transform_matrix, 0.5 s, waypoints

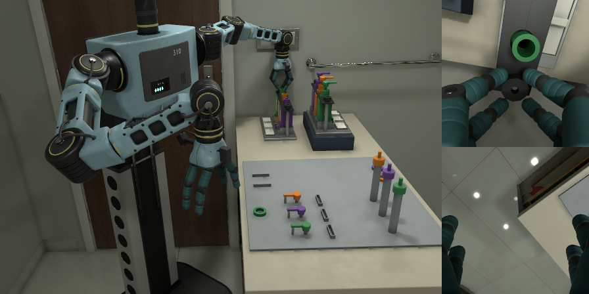R 471 -231 247, 0 0 -100, 0 100 0, 112, tips 19 -66 131, 19 66 131, -19 66 131, -19 -66 131. L 40 777 165, 0 -2 -100, -66 -75 2, 14, tips 18 15 131, 19 -15 131, -19 -15 131, -19 15 131. Base. Camera 983 -803 720, -58 69 -43, 78 63 -4
right matrix: -1.000 0.000 -0.002 0.471 0.000 1.000 -0.001 -0.231 0.002 -0.001 -1.000 0.247; gripper: 0.112; thumb: 0.019 -0.066 0.131; index: 0.019 0.066 0.131; middle: -0.019 0.066 0.131; ring: -0.019 -0.066 0.131
left matrix: 0.750 -0.661 -0.003 0.040 -0.661 -0.750 -0.020 0.777 0.011 0.018 -1.000 0.165; gripper: 0.014; thumb: 0.018 0.015 0.131; index: 0.019 -0.015 0.131; middle: -0.019 -0.015 0.131; ring: -0.019 0.015 0.131
base: 0.000 0.000 0.000

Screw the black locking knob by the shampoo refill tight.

right matrix: -1.000 0.000 -0.002 0.471 0.000 1.000 0.000 -0.231 0.002 0.000 -1.000 0.247
left matrix: 0.925 0.381 0.000 0.040 0.380 -0.924 -0.024 0.777 -0.010 0.022 -1.000 0.166; ring: -0.019 0.016 0.131
